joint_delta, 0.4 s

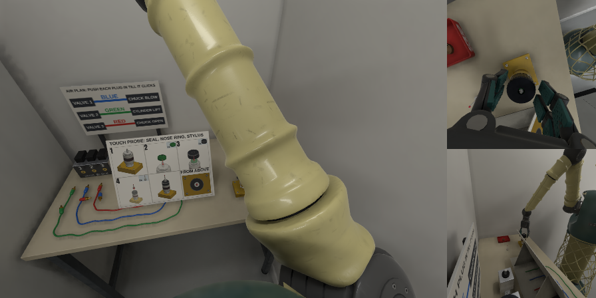R joints 132 -2 -40 127 68 -32 63, 498 -497 125, 1 0 -100, -41 91 0, 62. Torso joints 780. Base. Head -40 40. Camera 116 -54 738, 59 -49 -64, -64 -77 0

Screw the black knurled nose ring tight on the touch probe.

R558578554499356589111500 B500500500 E501500
